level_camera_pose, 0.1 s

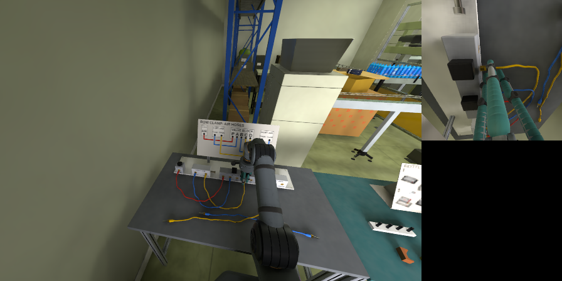R 231 798 631, 0 100 0, 54 0 -84, 30. Base. Camera 856, 0 58 81, 100 0 0
R558700408500600500554500416030 B500500500

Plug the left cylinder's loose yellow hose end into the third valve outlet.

R559692405500600500553500415044
